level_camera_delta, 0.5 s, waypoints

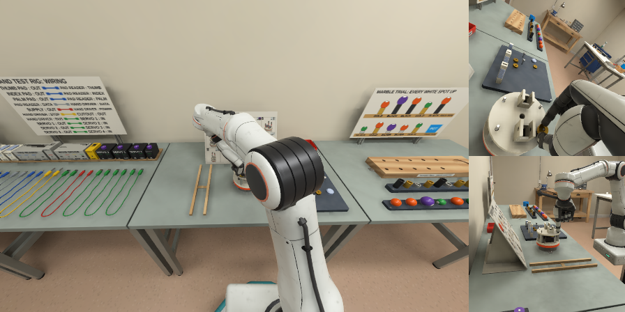R 33 508 519, 4 100 1, 91 -4 -42, 3, tips 20 49 175, 24 84 177, 10 64 89, -15 61 80, -31 59 73. Base. Camera 620, 0 62 78, 100 0 0

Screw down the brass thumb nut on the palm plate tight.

R500502500499500500504t501496500i499503500m500499501r500500500l500500501
